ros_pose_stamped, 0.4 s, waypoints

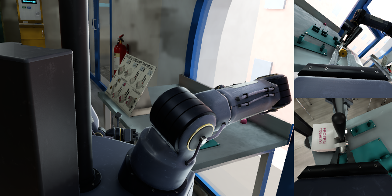R 530 -99 60, -31 53 -79, 87 50 0, 21. L 461 21 56, 50 -87 0, -73 -42 53, 27. Base. Camera -426 -328 563, 86 37 -34, 41 -91 4
right_pose: {position: {x: 0.5296, y: -0.0993, z: 0.0601}, orientation: {x: -0.473, y: -0.819, z: -0.163, w: 0.281}}
right_gripper: {position: 0.0209}
left_pose: {position: {x: 0.4610, y: 0.0213, z: 0.0559}, orientation: {x: 0.686, y: -0.170, z: 0.490, w: 0.511}}
left_gripper: {position: 0.0265}
base: {forward: 0.0000, left: 0.0000, turn_left: 0.000}

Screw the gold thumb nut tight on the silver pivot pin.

right_pose: {position: {x: 0.5290, y: -0.0993, z: 0.0604}, orientation: {x: -0.470, y: -0.820, z: -0.163, w: 0.282}}
right_gripper: {position: 0.0000}
left_pose: {position: {x: 0.4609, y: 0.0206, z: 0.0556}, orientation: {x: 0.696, y: -0.124, z: 0.459, w: 0.539}}
left_gripper: {position: 0.0415}
base: {forward: 0.0000, left: -0.0002, turn_left: 0.000}
